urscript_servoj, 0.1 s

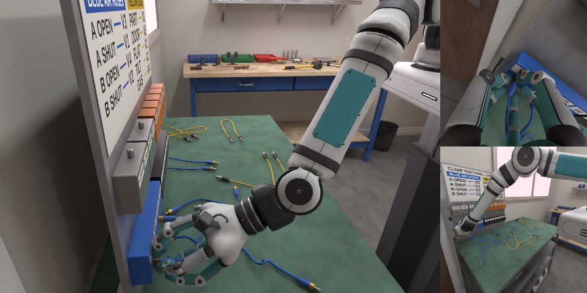R joints -41 73 68 64 -33 67, 753 446 127, 86 10 -50, -4 -96 -27, 29, tips 0 -21 146, 20 -6 146, 12 17 146, -14 20 146, -24 -8 146. Torso joints 850. Base. Camera 662 797 520, 0 -90 -45, -100 -1 1
servoj([-0.7207, 1.2660, 1.1950, 1.1150, -0.5791, 1.1752])
rq_move(209)
set_thumb([0.000, -0.021, 0.146])
set_index([0.020, -0.006, 0.146])
set_middle([0.012, 0.017, 0.146])
set_ring([-0.014, 0.020, 0.146])
set_little([-0.024, -0.008, 0.146])
set_torso([0.850])
set_base([0.000, 0.000, 0.0000])

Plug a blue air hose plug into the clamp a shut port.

rq_move(205)
set_thumb([0.000, -0.024, 0.146])
set_index([0.024, -0.007, 0.146])
set_middle([0.015, 0.020, 0.146])
set_ring([-0.015, 0.020, 0.146])
set_little([-0.025, -0.008, 0.146])
set_base([0.000, 0.000, -0.0004])
